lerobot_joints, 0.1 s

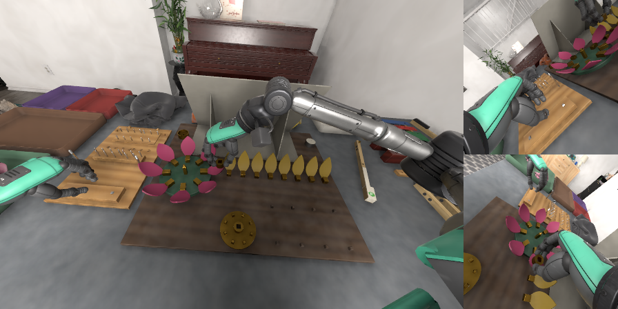R joints 81 61 -65 124 86 -64 -1, 451 -99 111, 0 0 -100, 49 87 0, 17, tips 16 31 124, 24 62 126, 6 63 125, -10 43 56, -22 41 51. L joints 55 94 -60 127 94 -14 -13, 488 238 79, 33 -26 -91, -71 56 -42, 15, tips 15 -31 125, 21 -62 126, 4 -62 126, -12 -62 122, -28 -65 109. Torso joints 180. Base. Camera 174 -26 426, 66 -25 -71, -29 -95 6
{"right_j1.pos": 81.0, "right_j2.pos": 60.7, "right_j3.pos": -64.6, "right_j4.pos": 123.7, "right_j5.pos": 85.9, "right_j6.pos": -64.4, "right_j7.pos": -0.7, "right_grip.pos": 17, "right_thumb_x.pos": 15.5, "right_thumb_y.pos": 30.7, "right_thumb_z.pos": 124.1, "right_index_x.pos": 23.7, "right_index_y.pos": 62.3, "right_index_z.pos": 125.7, "right_middle_x.pos": 6.3, "right_middle_y.pos": 62.7, "right_middle_z.pos": 124.6, "right_ring_x.pos": -10.5, "right_ring_y.pos": 42.8, "right_ring_z.pos": 55.8, "right_little_x.pos": -21.6, "right_little_y.pos": 41.4, "right_little_z.pos": 50.9, "left_j1.pos": 55.3, "left_j2.pos": 94.4, "left_j3.pos": -59.7, "left_j4.pos": 127.3, "left_j5.pos": 94.2, "left_j6.pos": -13.8, "left_j7.pos": -12.9, "left_grip.pos": 16, "left_thumb_x.pos": 15.2, "left_thumb_y.pos": -31.5, "left_thumb_z.pos": 124.6, "left_index_x.pos": 21.0, "left_index_y.pos": -62.0, "left_index_z.pos": 125.7, "left_middle_x.pos": 4.1, "left_middle_y.pos": -61.9, "left_middle_z.pos": 125.5, "left_ring_x.pos": -12.5, "left_ring_y.pos": -62.2, "left_ring_z.pos": 121.7, "left_little_x.pos": -27.6, "left_little_y.pos": -64.5, "left_little_z.pos": 109.1, "t1.pos": 180.1, "forward.pos": 0.0, "left.pos": 0.0, "turn_left.pos": 0.0}

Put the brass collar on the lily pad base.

{"right_j1.pos": 81.9, "right_j2.pos": 54.5, "right_j3.pos": -65.5, "right_j4.pos": 120.2, "right_j5.pos": 83.3, "right_j6.pos": -65.7, "right_j7.pos": 0.6, "right_grip.pos": 2, "right_thumb_x.pos": 15.5, "right_thumb_y.pos": 42.7, "right_thumb_z.pos": 120.1, "right_index_x.pos": 22.5, "right_index_y.pos": 55.3, "right_index_z.pos": 123.6, "right_middle_x.pos": 6.2, "right_middle_y.pos": 58.5, "right_middle_z.pos": 122.8, "right_ring_x.pos": -10.7, "right_ring_y.pos": 43.1, "right_ring_z.pos": 55.4, "right_little_x.pos": -21.0, "right_little_y.pos": 40.9, "right_little_z.pos": 51.3, "left_j1.pos": 55.3, "left_j2.pos": 94.4, "left_j3.pos": -59.8, "left_j4.pos": 127.2, "left_j5.pos": 94.3, "left_j6.pos": -13.6, "left_j7.pos": -13.1, "left_grip.pos": 16, "left_thumb_x.pos": 15.2, "left_thumb_y.pos": -31.6, "left_thumb_z.pos": 124.6, "left_index_x.pos": 21.0, "left_index_y.pos": -61.6, "left_index_z.pos": 125.7, "left_middle_x.pos": 4.1, "left_middle_y.pos": -62.2, "left_middle_z.pos": 125.5, "left_ring_x.pos": -12.5, "left_ring_y.pos": -62.2, "left_ring_z.pos": 121.8, "left_little_x.pos": -27.6, "left_little_y.pos": -64.5, "left_little_z.pos": 109.1, "t1.pos": 181.3, "forward.pos": 0.2, "left.pos": -0.1, "turn_left.pos": 0.0}
